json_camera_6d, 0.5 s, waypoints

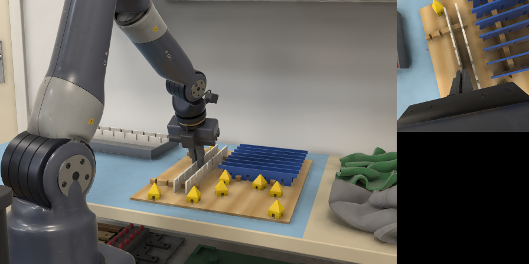R 0 72 1152, 12 79 60, 95 10 -31, 3. Base. Camera 1171, 2 -97 -23
{"arm": {"position": [0.000, 0.072, 1.152], "rotation": [0.302, -0.604, 0.737, 0.946, 0.095, -0.309], "gripper": 0.003}, "base": [0.000, 0.000, 0.000]}

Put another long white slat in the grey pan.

{"arm": {"position": [-0.001, 0.034, 1.146], "rotation": [0.302, -0.605, 0.737, 0.946, 0.096, -0.309], "gripper": 0.000}, "base": [0.000, 0.000, 0.000]}
